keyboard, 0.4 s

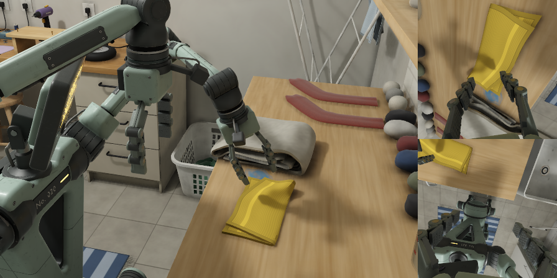R -89 361 621, 0 100 0, -23 0 -97, 116. L 129 543 857, 40 92 2, -90 39 -20, 61. Camera 629, 1 47 88, 100 -2 0

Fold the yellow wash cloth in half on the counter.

L> d20 f9 w24 k6 q23 j12 x6
